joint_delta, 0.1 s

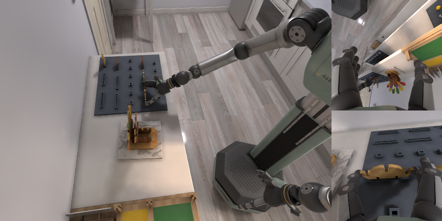R joints -11 40 5 82 -1 -22 138, 573 -626 57, 78 -37 -50, -42 -91 0, 116, tips 0 -68 145, 23 81 144, 0 66 147, -23 86 142. L joints 94 43 -110 112 -48 0 -9, 504 84 184, 10 -41 -91, 97 24 0, 126, tips 0 76 145, 23 -74 147, 0 -74 147, -23 -74 147. Torso joints 831. Base. Camera 909 57 954, -34 -48 -81, -85 53 4

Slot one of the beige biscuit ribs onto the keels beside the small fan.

R494509500513498491511485t500514503i500499500m500477503r500499500 B500500500
